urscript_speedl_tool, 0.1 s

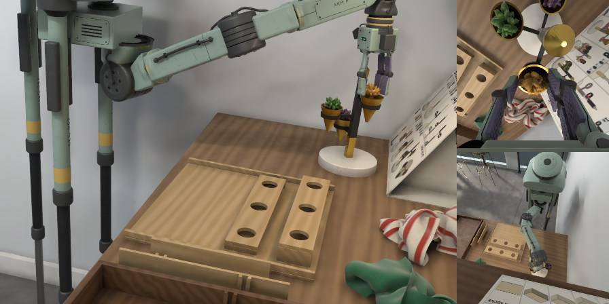R 395 374 1383, 5 100 -9, 90 0 44, 49. Base. Camera 619, 3 39 92, 100 -9 0

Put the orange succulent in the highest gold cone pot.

speedl(in_tool([0.000, 0.000, 0.000, 0.00, 0.00, 0.00]), a=5)
rq_move(120)
set_base([0.000, 0.000, 0.00])
